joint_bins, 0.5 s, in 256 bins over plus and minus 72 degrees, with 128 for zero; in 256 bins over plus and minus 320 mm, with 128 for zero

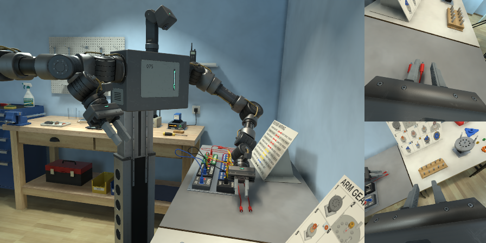R joints 78 84 -79 138 -48 -21 -70, 467 -361 331, 65 30 -70, 42 -91 0, 32. L joints 50 39 -98 94 2 -16 -118, 552 115 63, 54 -62 -57, -75 -66 0, 28. Torso joints 877. Base. Camera 1151 -691 513, -76 62 -16, 63 78 3

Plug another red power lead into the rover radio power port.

128 128 128 128 128 128 128 75 122 121 128 113 133 135 126 66 128 128 128 128
